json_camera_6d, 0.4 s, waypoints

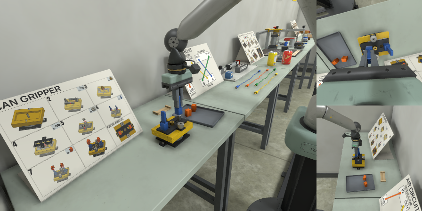R 75 -7 693, 8 91 40, -76 32 -57, 7. Camera 1229, -8 -91 -41
{"arm": {"position": [0.075, -0.007, 0.693], "rotation": [0.647, 0.263, -0.716, -0.758, 0.317, -0.569], "gripper": 0.007}}

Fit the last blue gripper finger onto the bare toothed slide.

{"arm": {"position": [0.080, -0.008, 0.723], "rotation": [0.730, 0.230, -0.643, -0.679, 0.348, -0.646], "gripper": 0.000}}
